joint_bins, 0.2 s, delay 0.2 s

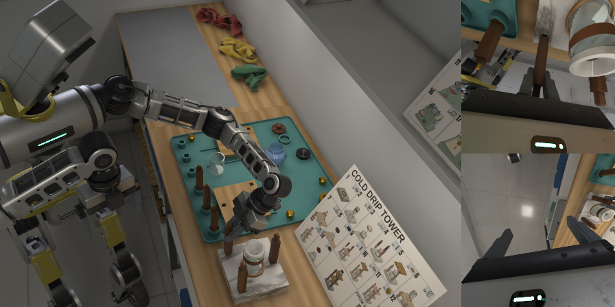R joints 105 11 -75 86 -76 109 -101, 403 4 361, 0 0 -100, 0 100 0, 110. L joints 58 51 -55 67 106 -98 -99, 465 294 129, -23 -57 -79, 93 -37 0, 19. Torso joints 437. Base. Camera 1059 -234 1205, -54 48 -69, 63 77 4

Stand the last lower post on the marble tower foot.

128 128 128 128 128 128 128 255 127 127 128 127 127 129 127 1 128 128 128 128
